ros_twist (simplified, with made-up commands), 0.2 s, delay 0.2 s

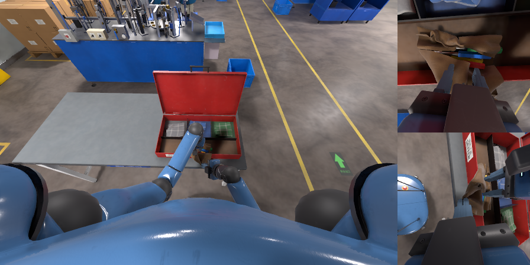R 343 -33 921, 44 47 -76, 86 3 52, 2. L 468 13 882, 0 0 -100, -27 -96 0, 46. Base. Head 0 58. Camera 99 0 1671, 53 0 -85, 0 -100 0

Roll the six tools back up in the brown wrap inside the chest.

right_twist: {linear: {x: 0.000, y: 0.000, z: 0.000}, angular: {x: 0.00, y: 0.00, z: 0.00}}
right_gripper: {position: 0.000}
left_twist: {linear: {x: -0.005, y: 0.002, z: -0.025}, angular: {x: 0.00, y: 0.00, z: 0.00}}
left_gripper: {position: 0.046}
cmd_vel: {linear: {x: 0.000, y: 0.000}, angular: {z: 0.00}}
head: {pan: 0.00, tilt: 0.00}
